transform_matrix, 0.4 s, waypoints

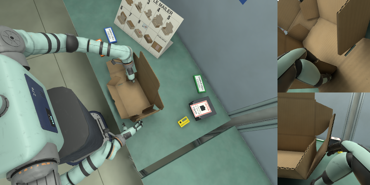R 357 -143 73, 46 55 -70, 89 -28 36, 81, tips 13 -10 103, 18 90 104, 3 90 105. L 475 113 14, 10 0 -100, 2 100 0, 0, tips 11 -31 104, 15 -41 105, 3 -42 105. Base. Camera 231 -233 971, 25 24 -94, 89 -44 12
right matrix: 0.000 0.890 0.455 0.357 0.788 -0.280 0.548 -0.143 0.615 0.359 -0.702 0.073; gripper: 0.081; thumb: 0.013 -0.010 0.103; index: 0.018 0.090 0.104; middle: 0.003 0.090 0.105
left matrix: -0.995 0.018 0.095 0.475 0.018 1.000 0.001 0.113 -0.095 0.002 -0.995 0.014; gripper: 0.000; thumb: 0.011 -0.031 0.104; index: 0.015 -0.041 0.105; middle: 0.003 -0.042 0.105
base: 0.000 0.000 0.000

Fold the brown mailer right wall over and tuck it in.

right matrix: 0.042 0.884 0.465 0.383 0.774 -0.323 0.545 -0.122 0.632 0.337 -0.698 0.081; gripper: 0.080; thumb: 0.013 -0.011 0.104; index: 0.019 0.089 0.104
left matrix: -0.996 0.019 0.087 0.474 0.019 1.000 -0.001 0.113 -0.087 0.000 -0.996 0.001; thumb: 0.015 -0.047 0.098; index: 0.016 -0.031 0.101; middle: 0.003 -0.039 0.103
